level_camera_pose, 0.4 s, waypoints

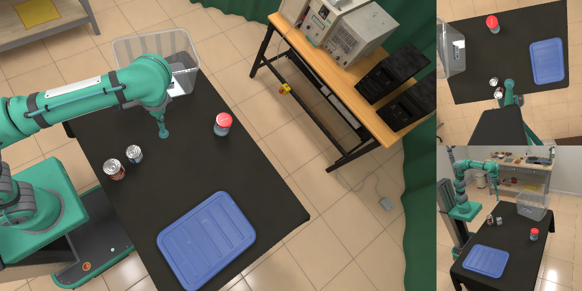R -78 779 353, 4 100 3, 56 0 -83, 40. Camera 1259, 12 92 38, 99 -13 0
R480695338504600503556500417040

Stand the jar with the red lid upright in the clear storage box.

R501717360510599506556500417040
